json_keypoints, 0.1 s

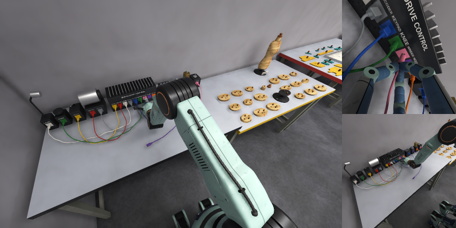R 725 94 53, 96 -2 -29, 14 -85 51, 1, tips 0 -8 147, 7 4 146, -8 6 147. Base. Camera 47 181 681, 62 -24 -75, -37 -93 0
{"arm": {"points": [610.4, 96.5, 88.4, 723.5, 102.8, 47.5, 726.5, 84.8, 58.5], "thumb": [0.0, -8.1, 147.2], "index": [7.3, 3.9, 146.5], "middle": [-7.7, 5.8, 147.4]}, "base": [0.0, 0.0, 0.000]}

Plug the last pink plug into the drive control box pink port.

{"arm": {"points": [612.8, 97.6, 88.0, 725.2, 101.7, 45.2, 728.0, 84.7, 55.5], "thumb": [0.0, -1.5, 143.8], "index": [6.4, 3.6, 146.0], "middle": [-1.1, -2.0, 142.9]}}
